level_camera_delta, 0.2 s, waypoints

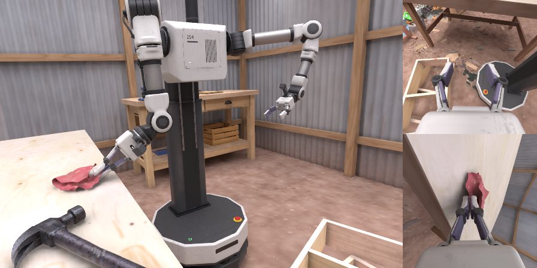R -293 232 628, -75 56 -36, -50 -83 -24, 2. L 333 183 1137, -69 43 -59, -65 0 76, 70. Camera 1035, -1 22 98, 100 6 0

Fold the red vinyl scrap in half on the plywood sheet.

R493502509509500484498 L499500500
